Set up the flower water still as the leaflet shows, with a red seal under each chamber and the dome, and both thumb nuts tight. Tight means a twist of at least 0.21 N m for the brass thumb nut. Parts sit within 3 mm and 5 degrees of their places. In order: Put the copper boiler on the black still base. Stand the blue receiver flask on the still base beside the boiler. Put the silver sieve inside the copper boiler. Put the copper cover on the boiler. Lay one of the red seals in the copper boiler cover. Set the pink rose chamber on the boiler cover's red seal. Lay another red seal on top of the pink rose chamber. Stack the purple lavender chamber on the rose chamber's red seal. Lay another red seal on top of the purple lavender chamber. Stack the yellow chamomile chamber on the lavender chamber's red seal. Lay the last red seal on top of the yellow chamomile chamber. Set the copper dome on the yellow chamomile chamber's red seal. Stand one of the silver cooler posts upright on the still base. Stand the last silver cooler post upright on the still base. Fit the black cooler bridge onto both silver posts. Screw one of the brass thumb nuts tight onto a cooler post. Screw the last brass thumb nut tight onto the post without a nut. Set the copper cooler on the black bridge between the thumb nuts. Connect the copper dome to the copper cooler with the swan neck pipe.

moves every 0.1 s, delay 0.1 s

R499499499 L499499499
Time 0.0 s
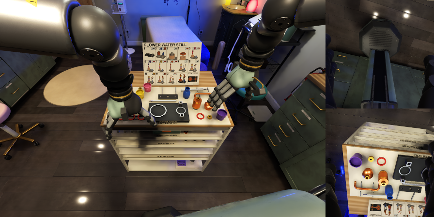C548 R565594340500600500402500481126t500425645i523574647m500574647r477574647e608495282 L474597313500600500598500519126t500576645i523426647m500426647r477426647e409503284 E489548

B503501498
R499499498 L499500498 B510502492
B519503485
B529505478
B537506472
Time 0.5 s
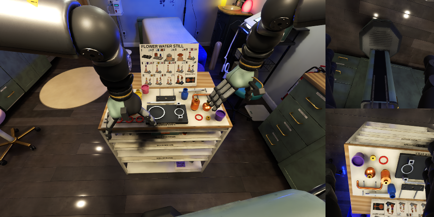C548 R565593341500600500402500481126t500425645i523574647m500574647r477574647e607495284 L474597314500600500598500519126t500576645i523426647m500426647r477426647e408503283 E489548

B544507466
B549507463
B551508461
B552508459
B551508459
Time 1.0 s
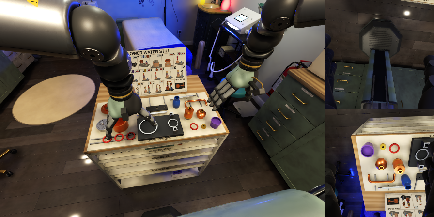C548 R565594341500600500402500481126t500425645i523574647m500574647r477574647e608495282 L474597314500600500598500519126t500576645i523426647m500426647r477426647e409503279 E489548

B549507462
B545507466
B539506470
B531505475
B522504483
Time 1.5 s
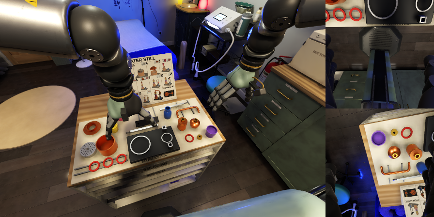C549 R565594340500600500402500481126t500425645i523574647m500574647r477574647e608495280 L474597313500600499598500519126t500576645i523426647m500426647r477426647e409503280 E489548

B513502490
hold
hold
hold
hold
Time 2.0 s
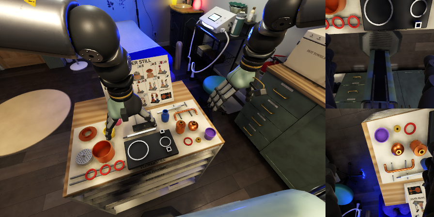C548 R565593340500600500402500481126t500425645i523574647m500574647r477574647e608495282 L474597313500600500598500519126t500576645i523426647m500426647r477426647e408503283 E489548

hold
hold
hold
hold
hold
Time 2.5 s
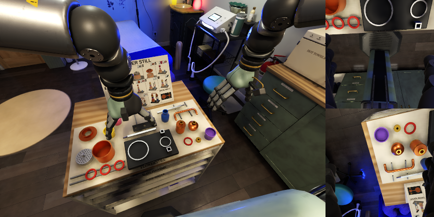C548 R565594340500600500402500481126t500425645i523574647m500574647r477574647e608495282 L474597313500600500598500519126t500576645i523426647m500426647r477426647e409503283 E489548

hold
E504504
E520518
E538534
E544539
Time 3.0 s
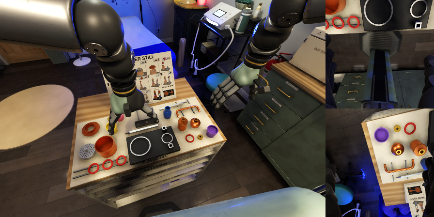C551 R570593338500600500401500485126t500425645i523574647m500574647r477574647e610494278 L478596315500600500599500515126t500576645i523426647m500426647r477426647e411502288 E491550

E532529
hold
hold
hold
hold
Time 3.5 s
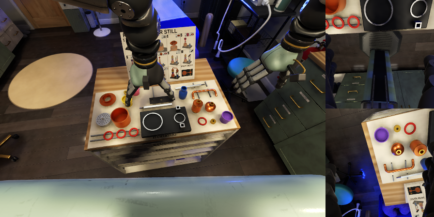C558 R584590329500600500400500498126t500425645i523574647m500574647r477574647e616491264 L490594319500600500600500501126t500576645i523426647m500426647r477426647e420500301 E499557

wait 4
R501498498500502501500
R503497496500504502500
R505497495500506502500
R506497493500508503500
R507497492500510504500e509504489
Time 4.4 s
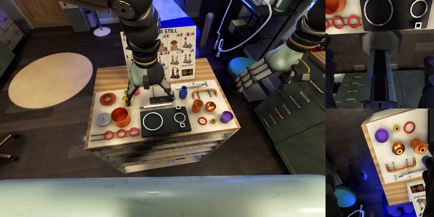C558 R586590328497600500400497505126t500425645i523574647m500574647r477574647e618493262 L490594319500600500600500501126t500576645i523426647m500426647r477426647e420500301 E499557

R507496491499512505500e509505487
R507496490499513506500e512508486
R507497489499514508500e514511484
R506498488498516509500e516514482
R505500486497517510500e517518483
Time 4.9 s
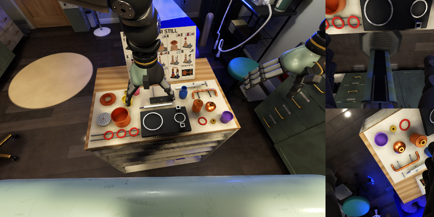C558 R590588323483598500407483533126t500425645i523574647m500574647r477574647e627499251 L490594319500600500600500501126t500576645i523426647m500426647r477426647e420500301 E499557

R502500486496517511500e518520482
R499501486495517513500e518523483
R495502486494517514500e518527484
R491503486493517515500e517531485
R487503487492515516500e516534488
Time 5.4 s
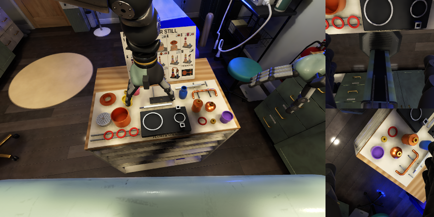C558 R589589317461592501426469560126t500425645i523574647m500574647r477574647e635510243 L489594319500600500600500501126t500576645i523426647m500426647r477426647e420500301 E499557

R484503489491513517500e515536492
R481504491491511516500
R481507495493508515500
R482509499497504514500e509541502
R483511503500500512500e507540507
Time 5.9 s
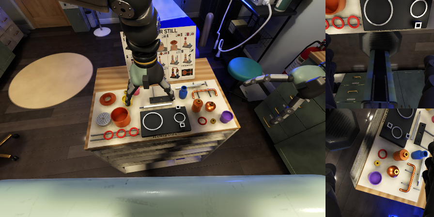C558 R580592313436576499451460578126t500425645i523574647m500574647r477574647e643529238 L489594319500600500600500501126t500576645i523426647m500426647r477426647e419500301 E499557

R481514506502497510500e504537513
R478515508504496509500e502537516
R474514509504494508500
R468513510505492507500
R466514509504491506500e494529529
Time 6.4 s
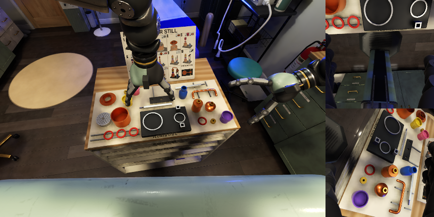C558 R568599317423564496454448572126t500425645i523574647m500574647r477574647e645549244 L489594319500600500600500501126t500576645i523426647m500426647r477426647e419500301 E499557

R464512508504491505500e494521532
R463509508505490503500e491518535
R461509506505488501500e487516538
R462508505505487500500e485510540
R463507503505487499500e484503539
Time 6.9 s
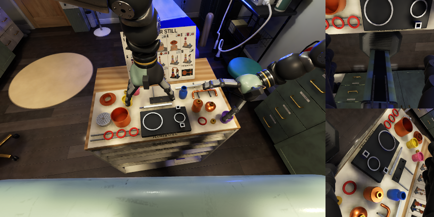C558 R548606322421559485444440557126t500425645i523574647m500574647r477574647e641561262 L489594319500600500600500501126t500576645i523426647m500426647r477426647e420500301 E499557

R464507502505487497500e482497540
R468507501506487495500e481492540
R472507501507486494500e479488537
R476507501507487492500e478483535
R480507501507488491500e478479533
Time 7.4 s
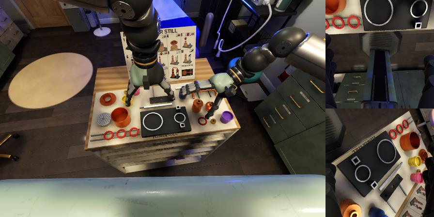C558 R531611323433569472426441531126t500425645i523574647m500574647r477574647e629557286 L490594319500600500600500501126t500576645i523426647m500426647r477426647e420500301 E499557

R486507503507489490500e478476530
R492507505507490489500e477473526
R497507508507492487500e478471524
R502505511508495486500e479469518
R506503514508497486500e481469514
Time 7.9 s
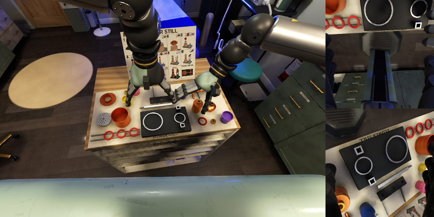C558 R528615327455585472411456511126t500425645i523574647m500574647r477574647e618542299 L490594319500600500600500501126t500576645i523426647m500426647r477426647e420500301 E499557

R510502515508498486500e482471511
R512500516508499487500e483471508
R514498517508499487500e482473507
R515496517507500488500e483474505
R516495516507501489500e484475503
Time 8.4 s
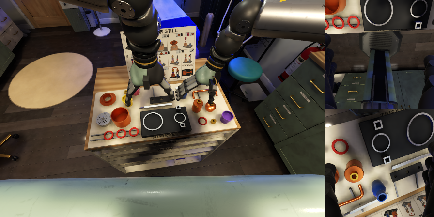C558 R536616337477596484403478504126t500425645i523574647m500574647r477574647e609527302 L490594319500600500600500501126t500576645i523426647m500426647r477426647e420500301 E499557

R516494515507501489500e486476501
R516493514507500490500e485479501
R514492512506500492500e487482500
R513492511505501493500e489485500
R512493509504501493500e490488500
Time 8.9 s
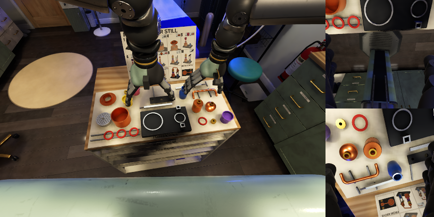C558 R544613345492600495400492504126t500425645i523574647m500574647r477574647e604517302 L490594319500600500600500501126t500576645i523426647m500426647r477426647e420500301 E499557

R509494507504501495500e492490500
R507495505503501496500e494492500
R504496502502500497500
R502498500
hold
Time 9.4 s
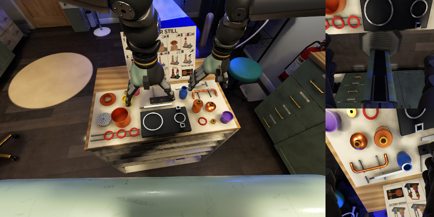C558 R549611348500600500400500505126t500425645i523574647m500574647r477574647e601512301 L490594319500600500600500501126t500576645i523426647m500426647r477426647e420500301 E499557

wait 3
R499498498
hold
R499498498
hold
hold
R494506504t500501500i500499500m500499500r500499500 L494505500500498500500t500499500i500501500m500501500r500501500
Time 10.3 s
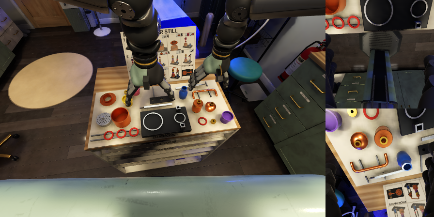C558 R549610348500600500400500505126t500425645i523574647m500574647r477574647e601512301 L490594319500600500600500501126t500576645i523426647m500426647r477426647e420500301 E499557

R489514510t500504500i500496500m500496500r500496500 L487512502500496500500t500495500i500505500m500505500r500505500
R482526520t500508500i500492500m500492500r500492500 L477523506500492500500t500492500i500508500m500508500r500508500
R476535527t500510500i500490500m500490500r500490500 L469532511500489500500t500490500i500510500m500510500r500510500
R472540532t500510500i500490500m500490500r500490500 L462537512500486500500t500492500i500503500m500503500r500503500
R472542534t500509500i500490500m500490500r500490500e456528525 L458539510500484500500t500495502i500502501m500502501r500502501
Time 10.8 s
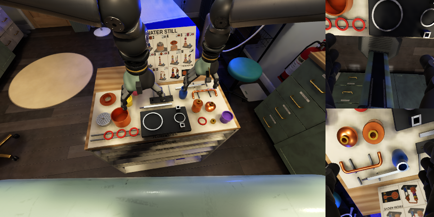C558 R542621357500600499400500505116t500432645i523566647m500566647r477566647e591519310 L481603322500600499599501512117t500568645i523434647m500434647r477434647e413506303 E499557

R474537529t500507499i500489499m500489499r500489499 L458539507501483500500t500503500i500501500m500501500r500501500
R478530523t500506499i500489499m500489499r500489499e467532516 L459539506501483500500t500501500i500504500m500504500r500504500
R485521516t500506500i500489500m500489500r500489500e479529511 L460539507501484500500t500498498i500503499m500503499r500503499
R492512509t500507499i500490500m500490500r500490500 L463537509501485500500t500496499i500503499m500503499r500503499
R497505504t500508499i500489500m500489500r500489500 L469531509500488500500t500496499
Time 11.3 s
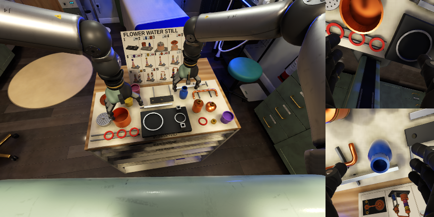C558 R529640371500600499400500505088t500443645i523549646m500549646r477549646e572535319 L457628327500600500589500545108t500565645i523439647m500439647r477439647e395524301 E499557

R499501500t500509500i500495500m500495500r500495500 L474525507500491501500t500493502i500504501m500504501r500504501e488515497
Rt500510500i500495500m500495500r500495500 L483517505501493501500t500483502i500509501m500509501r500509501e495509499
Rt500510500 L490510503501496500500t500500499i500499500m500499500r500499500
Rt500501500 L496504500t500503499
Rt500508500i500493500m500493500r500493500 Li500495499m500495499r500495499
